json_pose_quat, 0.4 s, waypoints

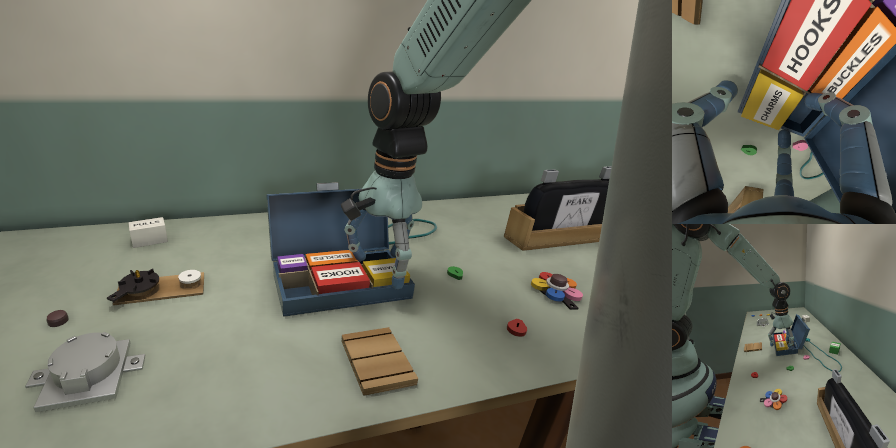R 404 44 55, 5 -1 -100, 100 -8 5, 75, tips 0 -65 147, 31 18 148, -30 18 149. Base. Camera -95 313 386, 84 -31 -44, -33 -94 4
{"arm": {"position": [0.404, 0.044, 0.055], "rotation": [0.019, 0.733, 0.679, 0.016], "gripper": 0.075, "thumb": [0.000, -0.065, 0.147], "index": [0.031, 0.018, 0.148], "middle": [-0.030, 0.018, 0.149]}, "base": [0.000, 0.000, 0.000]}

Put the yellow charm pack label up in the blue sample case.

{"arm": {"position": [0.404, 0.041, 0.070], "gripper": 0.073, "thumb": [0.000, -0.065, 0.146], "index": [0.030, 0.017, 0.147], "middle": [-0.028, 0.017, 0.148]}}
